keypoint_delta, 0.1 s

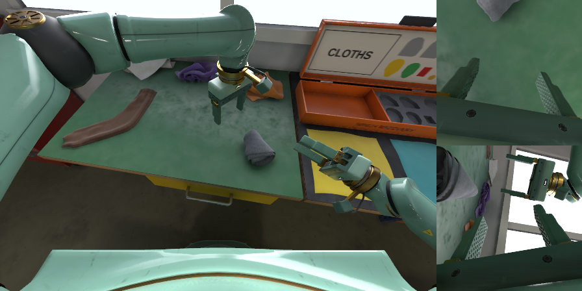R 216 339 220, -78 -1 63, -26 -91 -33, 66. L 32 348 341, 0 100 0, -77 0 -64, 80. Base. Head 0 57. Camera 1281, 0 84 54, 100 0 0

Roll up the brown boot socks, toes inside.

R473491503508491509510500514 L500500500500500500500500500 B500500500 E501500
